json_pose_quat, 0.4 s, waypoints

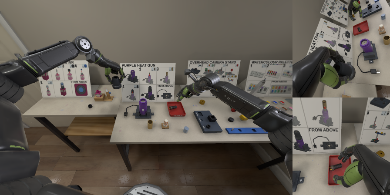R 624 -75 129, -14 49 -86, 97 -13 -23, 46, tips 14 16 124, 24 77 125, 6 77 125, -10 41 63, -22 39 57. L 550 309 249, 0 0 -100, -64 76 0, 35, tips 15 -21 124, 24 -70 125, 7 -72 125, -10 -43 55, -22 -42 51. Base. Camera 106 21 552, 73 18 -66, 23 -97 0
{"right": {"position": [0.624, -0.075, 0.129], "rotation": [0.239, -0.743, -0.616, -0.105], "gripper": 0.046, "thumb": [0.014, 0.016, 0.124], "index": [0.024, 0.077, 0.125], "middle": [0.006, 0.077, 0.125], "ring": [-0.010, 0.041, 0.063], "little": [-0.022, 0.039, 0.057]}, "left": {"position": [0.550, 0.309, 0.249], "rotation": [0.001, 0.343, -0.939, -0.001], "gripper": 0.035, "thumb": [0.015, -0.021, 0.124], "index": [0.024, -0.070, 0.125], "middle": [0.007, -0.072, 0.125], "ring": [-0.010, -0.043, 0.055], "little": [-0.022, -0.042, 0.051]}, "base": [0.000, 0.000, 0.000]}

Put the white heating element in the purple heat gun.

{"right": {"position": [0.550, -0.046, 0.167], "rotation": [0.104, -0.674, -0.730, -0.047], "thumb": [0.015, 0.016, 0.124], "middle": [0.006, 0.077, 0.126], "ring": [-0.010, 0.041, 0.064], "little": [-0.022, 0.039, 0.058]}, "left": {"position": [0.549, 0.310, 0.249], "gripper": 0.020, "thumb": [0.018, -0.053, 0.114], "index": [0.021, -0.056, 0.122], "middle": [0.006, -0.055, 0.118], "ring": [-0.010, -0.043, 0.056], "little": [-0.022, -0.042, 0.050]}}
